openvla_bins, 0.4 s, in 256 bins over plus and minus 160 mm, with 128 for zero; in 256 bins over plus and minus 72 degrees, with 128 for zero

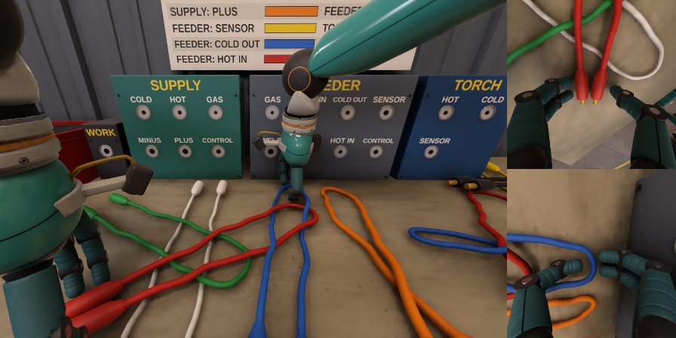R 82 46 432, 1 82 58, 1 -58 82, 20, tips 0 -20 129, 12 18 131, -12 17 130. L -162 132 180, 0 92 40, 56 33 -76, 54, tips 0 36 146, 12 -35 147, -12 -35 147. Base. Head 0 23. Camera 212, 0 -92 -39

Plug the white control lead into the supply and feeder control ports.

128 128 128 128 128 128 12 128 131 127 128 123 127 128 123 127 128 128 128 128 128 128 77 128 124 128 128 132 128 128 132 128 128 128 128 128 128
